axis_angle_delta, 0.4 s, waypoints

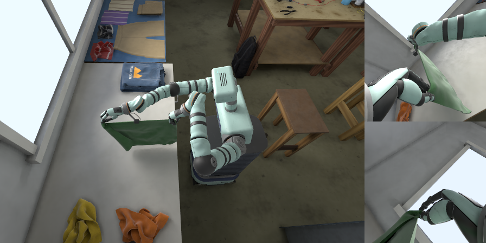R 792 73 1104, 71 23 -67, 64 21 74, 0, tips 11 39 103, 19 48 105, 3 39 103. L 428 87 1103, 0 1 -100, -99 -15 0, 0, tips 14 -29 105, 18 -42 105, 3 -39 105. Base. Camera 475 600 1932, -9 -53 -85, -100 7 6

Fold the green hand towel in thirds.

right position: 0.1 -0.1 0.0; rotation: 0.71 -0.53 -0.47 0.1; thumb: 0.7 2.9 -2.0; index: -0.3 -2.1 -1.0; middle: 0.1 -0.6 -0.4
left position: -0.1 0.0 0.0; rotation: -0.15 -0.08 -0.98 0.3; thumb: 0.5 -3.8 -2.2; index: -0.5 2.6 -1.6; middle: 0.1 1.0 -0.6
base: 0.0 0.0 0.0
